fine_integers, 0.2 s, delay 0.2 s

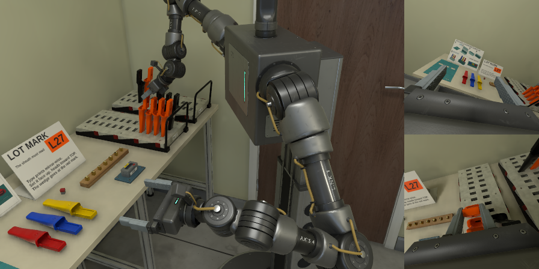R 414 -545 243, 63 -42 -66, -56 -83 0, 35. L 467 337 336, 84 -53 -7, -52 -84 16, 110. Base. Camera 419 1010 871, -14 -86 -49, -98 18 -4
41382,-54479,24317,25453,-7769,11555,3497,46740,33672,33584,19609,-3933,17416,11000,0,0,0

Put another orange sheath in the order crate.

41846,-54775,22478,25485,-7764,11486,2969,46767,33684,33568,19609,-3931,17416,11000,-27,1,1
